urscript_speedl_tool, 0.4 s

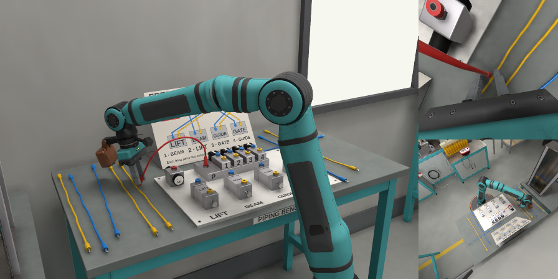R -252 590 1224, 19 98 -6, -30 0 -95, 26. Camera 623, -1 35 94, 100 3 0

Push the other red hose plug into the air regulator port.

speedl(in_tool([-0.001, 0.001, 0.000, 0.00, 0.00, 0.00]), a=5)
rq_move(255)
